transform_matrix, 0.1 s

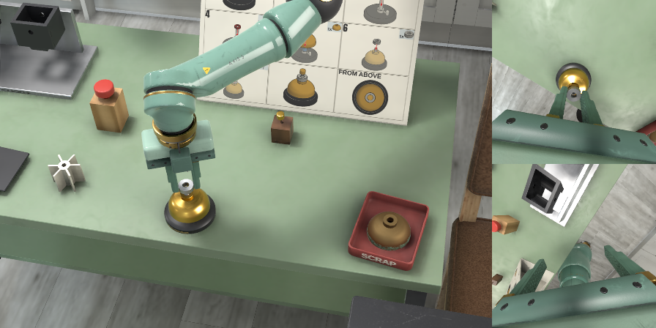R 469 -105 254, 0 0 -100, 0 -100 0, 110. L 544 437 85, 0 0 -100, -93 36 0, 26. Base. Camera 852 1260 1114, -30 -58 -75, -85 52 -6
right matrix: 1.000 0.000 -0.002 0.469 0.000 -1.000 -0.001 -0.105 -0.002 0.001 -1.000 0.254; gripper: 0.110
left matrix: -0.365 -0.931 0.000 0.544 -0.931 0.365 -0.003 0.437 0.003 -0.001 -1.000 0.085; gripper: 0.026
base: 0.000 0.000 0.000

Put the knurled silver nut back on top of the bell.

right matrix: 1.000 0.000 -0.001 0.469 0.000 -1.000 0.000 -0.105 -0.001 0.000 -1.000 0.254
left matrix: -0.299 -0.954 -0.001 0.544 -0.954 0.299 -0.003 0.438 0.003 0.000 -1.000 0.083; gripper: 0.021
